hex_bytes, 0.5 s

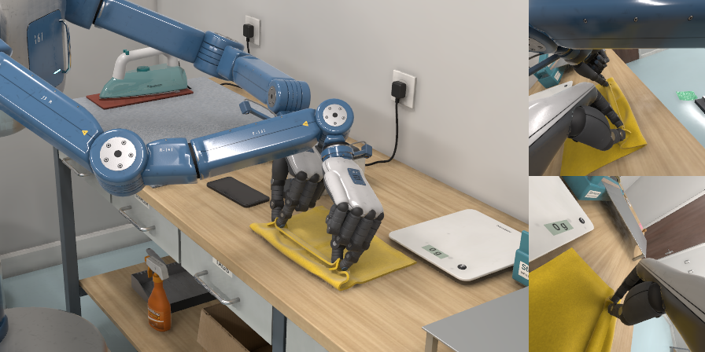R 170 822 1527, -27 94 -21, 56 -2 -83, 0, tips 22 55 177, 23 78 178, 9 64 91, -14 60 81, -31 59 74. L 51 821 1710, -27 94 -20, -56 1 83, 0, tips 20 -52 177, 24 -75 179, 9 -64 90, -14 -60 82, -30 -58 74. Camera 861, 1 39 92, 100 -2 0

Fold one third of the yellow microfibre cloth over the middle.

7F98008008008007FFF387ED6DD83B7D491B8477F57F487F80380186D8067CE86D7FF8018008008007FFF517F39188447CF6DF83980181B8AF80381485B7F480C879
